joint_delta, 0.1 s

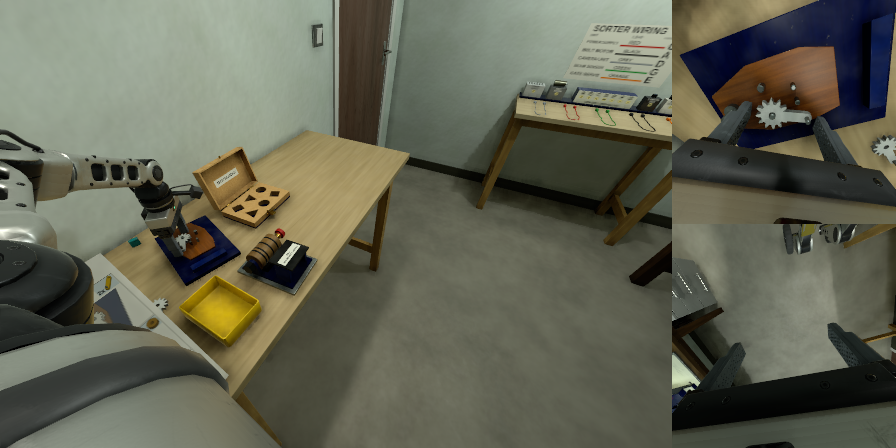R joints 153 63 -110 109 -51 115 -130, 302 -295 466, 0 0 -100, 0 100 0, 110. L joints 62 84 -99 54 112 -59 102, 281 681 34, 0 0 -100, -66 -75 0, 82. Torso joints 457. Base. Head 34 42. Camera 109 48 538, 62 42 -66, 57 -82 0

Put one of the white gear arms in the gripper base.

L498499501497506500495501 B500500500 E500499
